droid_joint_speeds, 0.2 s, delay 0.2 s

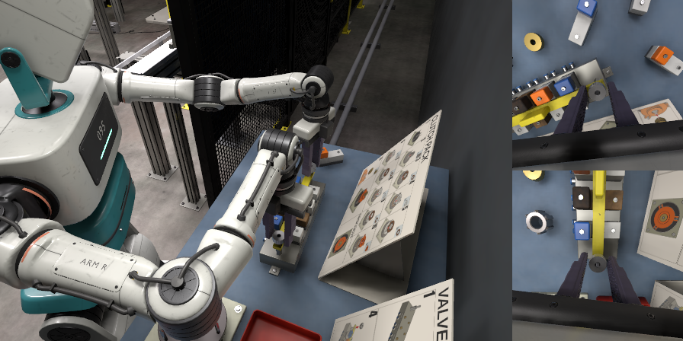R joints 88 27 -83 90 88 -96 -172, 492 -111 956, 0 0 -100, 81 -58 0, 37. L joints 76 4 -47 46 -131 108 167, 613 113 955, 0 0 -100, 69 73 0, 37. Torso joints 368. Base. Camera 422 -597 1606, 4 74 -67, 99 -9 -4

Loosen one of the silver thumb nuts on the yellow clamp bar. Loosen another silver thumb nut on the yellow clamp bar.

[0.09, 0.01, -0.11, -0.01, 0.08, 0.06, 1.97, 0.71, 0.10, 0.05, -0.25, -0.04, 0.28, -0.08, -1.94, 0.71, -0.007, 0.000, 0.000, 0.00]
